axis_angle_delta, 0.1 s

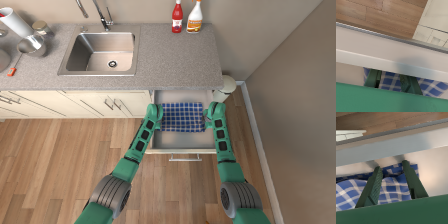R 488 -256 15, -4 -1 -100, -100 -7 4, 43. L 489 70 12, 0 0 -100, 100 0 0, 29. Base. Head 0 69. Camera 256 0 850, 36 0 -93, 0 -100 0

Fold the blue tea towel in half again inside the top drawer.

right position: -0.3 0.0 -0.3; rotation: 0.10 0.72 0.69 0.5; gripper: 4.4
left position: -0.1 0.1 -0.2; rotation: 0.80 0.58 -0.13 0.2; gripper: 3.0
base: 0.0 0.0 0.0
